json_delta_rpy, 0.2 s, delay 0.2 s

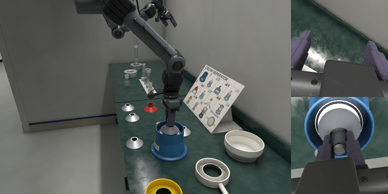R 290 -530 160, 0 0 -100, -1 -100 0, 25. L 574 334 501, 61 25 -75, 40 -92 2, 94. Base. Camera 18 -1290 642, 19 89 -41, 98 -21 -2

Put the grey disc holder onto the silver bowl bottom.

{"right": {"position": {"x": 0.1, "y": 0.0, "z": -4.3}, "grip": 0.21}}
